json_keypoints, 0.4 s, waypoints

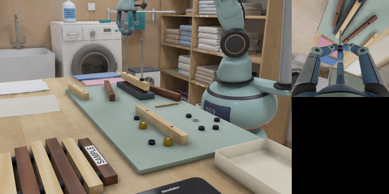R 298 -342 276, 0 0 -100, 99 -13 0, 14, tips 0 -15 146, 12 8 146, -13 7 147. Base. Camera 1039 795 363, -58 -77 -28, -80 60 1
{"arm": {"points": [298.5, -342.1, 396.3, 281.7, -340.0, 276.4, 315.0, -344.3, 276.3], "thumb": [0.0, -15.0, 146.4], "index": [12.5, 7.5, 145.7], "middle": [-12.8, 7.3, 146.6]}, "base": [0.0, 0.0, 0.000]}

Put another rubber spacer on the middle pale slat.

{"arm": {"points": [296.9, -344.0, 384.3, 286.9, -342.4, 264.3, 307.3, -345.0, 264.4], "thumb": [0.0, -8.6, 143.4], "index": [6.1, 3.4, 142.6], "middle": [-5.9, 1.3, 141.6]}, "base": [0.1, -0.5, 0.000]}
